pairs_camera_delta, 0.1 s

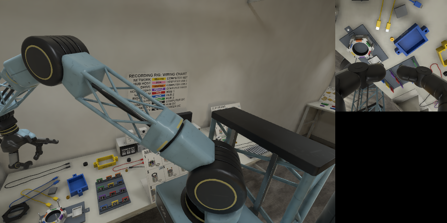R -637 238 766, 12 86 50, 10 -51 85, 14, tips 0 -20 158, 30 124 157, 0 18 160, -30 125 157. Base. Camera 1636, 5 -92 -39

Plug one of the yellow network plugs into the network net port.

position x=-1 y=+12 z=+4 grip=+1 thumb thumb_x=+0 thumb_y=+0 thumb_z=+1 index index_x=+0 index_y=+0 index_z=+0 middle middle_x=+0 middle_y=+0 middle_z=-1 ring ring_x=+0 ring_y=+0 ring_z=+0 | base forward=+0 left=+0 turn_left=+0.0
